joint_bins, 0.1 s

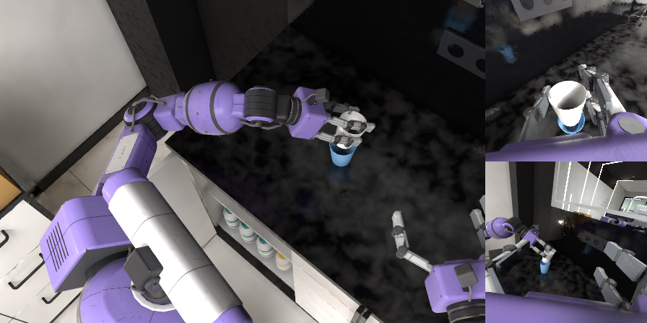R joints 49 56 47 123 -80 76 -6, 529 -274 1248, 68 73 -7, 73 -68 -2, 128. L joints 81 57 -30 115 -125 61 33, 691 -1 1046, 64 -57 -51, -61 -79 12, 61. Torso joints 360. Camera 134 -310 2070, 27 38 -88, 67 -73 -11

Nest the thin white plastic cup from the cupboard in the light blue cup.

128 128 128 128 128 128 128 255 121 129 129 131 121 119 130 121 128
